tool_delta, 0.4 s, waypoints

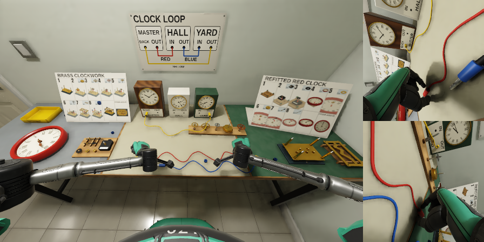R 313 553 322, 60 80 2, -3 0 100, 12, tips 15 28 124, 15 66 126, 7 44 74, -10 41 66, -21 39 60. L -219 552 299, -60 80 -3, 5 0 -100, 12, tips 15 -28 124, 15 -66 125, 6 -43 74, -10 -41 66, -22 -39 60. Base. Head 0 42. Camera 1389, 0 71 71, 100 0 0

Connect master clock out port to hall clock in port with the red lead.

R501500501500500500489t500507500i501489500m500501501r500500500l500500500 L501500501500500500489t500492500i501510500m500500500r500500500l500500500 B500500500
